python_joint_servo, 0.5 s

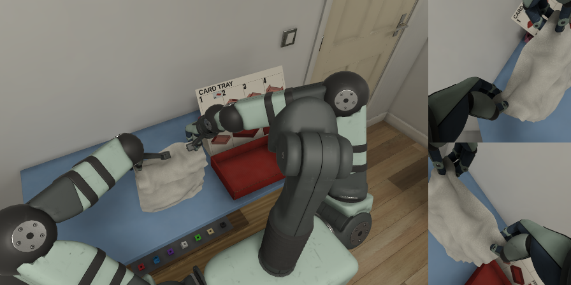R joints 158 8 49 111 41 -17 4, 475 -28 284, 0 0 -100, 99 13 0, 0, tips 14 36 103, 18 48 105, 4 48 105, -11 42 103. L joints 156 33 49 118 53 -12 -16, 478 149 284, 0 0 -100, -99 15 0, 0, tips 14 -37 102, 18 -48 104, 3 -47 104, -10 -45 102. Torso joints 765. Base. Camera -85 207 911, 62 -33 -71, -47 -88 0
right.servo_j([2.766, 0.135, 0.848, 1.938, 0.719, -0.291, 0.068])
right.gripper.move(0.000)
right.move_thumb(0.014, 0.036, 0.103)
right.move_index(0.018, 0.048, 0.105)
right.move_middle(0.004, 0.048, 0.105)
right.move_ring(-0.011, 0.042, 0.103)
left.servo_j([2.721, 0.574, 0.861, 2.059, 0.928, -0.204, -0.285])
left.gripper.move(0.000)
left.move_thumb(0.014, -0.037, 0.102)
left.move_index(0.018, -0.048, 0.104)
left.move_middle(0.003, -0.047, 0.104)
left.move_ring(-0.010, -0.045, 0.102)
torso.move(0.765)
base.move(0.000, 0.000, 0.000)

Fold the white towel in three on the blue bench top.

right.servo_j([2.767, 0.140, 0.846, 1.945, 0.718, -0.286, 0.068])
right.move_thumb(0.015, 0.050, 0.097)
right.move_index(0.017, 0.036, 0.100)
right.move_middle(0.004, 0.042, 0.103)
right.move_ring(-0.011, 0.043, 0.103)
left.servo_j([2.723, 0.570, 0.864, 2.059, 0.929, -0.208, -0.280])
left.move_thumb(0.014, -0.047, 0.097)
left.move_index(0.017, -0.040, 0.101)
left.move_middle(0.003, -0.045, 0.103)
